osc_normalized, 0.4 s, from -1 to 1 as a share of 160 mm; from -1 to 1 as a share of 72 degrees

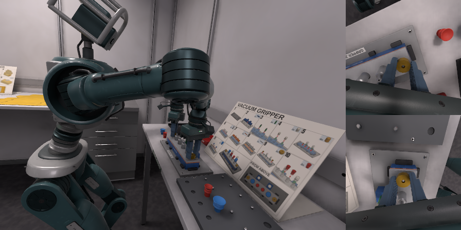R 421 -204 52, -1 1 -100, -96 -29 0, 25. L 418 26 53, 0 1 -100, 56 83 0, 25. Base. Camera 149 -727 345, 31 92 -24, 95 -29 10

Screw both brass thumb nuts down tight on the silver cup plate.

[0.000, 0.002, 0.001, -0.008, 0.001, -0.359, 0.27, -0.004, -0.002, -0.001, -0.001, 0.005, -0.358, 0.27, 0.000, 0.000, 0.000]
